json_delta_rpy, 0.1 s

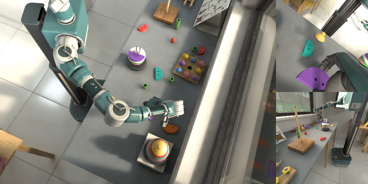R 485 -281 873, -5 2 -100, -90 43 5, 48, tips 15 15 124, 23 78 125, 6 78 125, -10 43 56, -22 42 51. Base. Camera 384 -653 2061, 1 38 -93, 100 5 4

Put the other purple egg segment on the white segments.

{"arm": {"position": {"x": -3.9, "y": 14.5, "z": 12.9}, "rotation": {"roll": 0.0, "pitch": 0.2, "yaw": -3.3}, "grip": 0.34}}
